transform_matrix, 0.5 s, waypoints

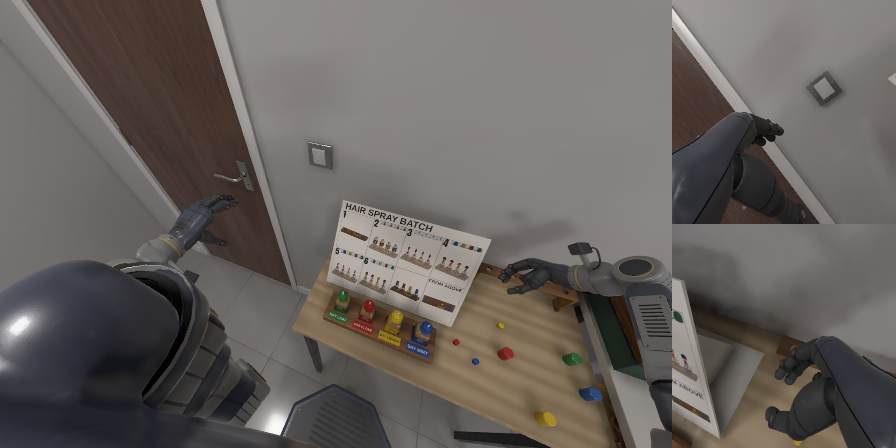R 569 -301 151, -33 52 -79, 94 12 -32, 34, tips 15 21 124, 23 70 126, 6 71 125, -10 40 66, -22 39 59. L 365 452 293, 71 1 -71, -71 -1 -71, 96, tips 15 12 123, 21 -106 124, 4 -106 125, -13 -107 122, -28 -104 102. Base. Camera 106 30 733, 62 26 -74, 39 -92 0
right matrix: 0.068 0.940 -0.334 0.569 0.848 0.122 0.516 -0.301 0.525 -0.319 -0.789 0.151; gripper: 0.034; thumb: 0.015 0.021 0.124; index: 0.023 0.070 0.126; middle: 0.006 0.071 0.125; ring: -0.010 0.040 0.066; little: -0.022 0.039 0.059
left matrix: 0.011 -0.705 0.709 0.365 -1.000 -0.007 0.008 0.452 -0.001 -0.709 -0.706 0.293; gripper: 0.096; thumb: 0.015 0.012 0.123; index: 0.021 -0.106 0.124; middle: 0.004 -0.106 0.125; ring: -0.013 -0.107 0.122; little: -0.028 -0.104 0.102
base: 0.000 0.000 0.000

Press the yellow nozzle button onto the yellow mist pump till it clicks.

right matrix: -0.040 0.999 -0.020 0.517 0.998 0.040 0.041 -0.346 0.041 -0.018 -0.999 0.061; gripper: 0.031; thumb: 0.015 0.024 0.125; index: 0.023 0.070 0.125; middle: 0.006 0.070 0.126; ring: -0.010 0.040 0.067; little: -0.020 0.039 0.060
left matrix: 0.011 -0.706 0.709 0.365 -1.000 -0.007 0.009 0.452 -0.001 -0.709 -0.706 0.293
